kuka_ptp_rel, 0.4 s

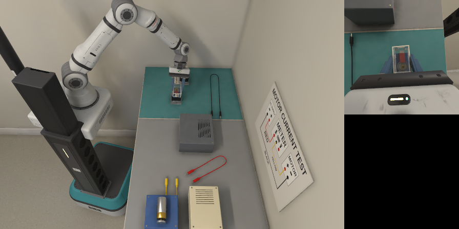R joints 55 40 99 152 -60 127, 278 -466 109, -47 -4 -88, -26 96 9, 45. Torso joints 569. Base. Camera -666 -679 1045, 62 16 -77, 26 -97 1

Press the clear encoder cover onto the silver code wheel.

PTP_REL {A1 -0.26, A2 -0.09, A3 1.53, A4 -0.60, A5 2.45, A6 2.18}
GRIP(35.1)
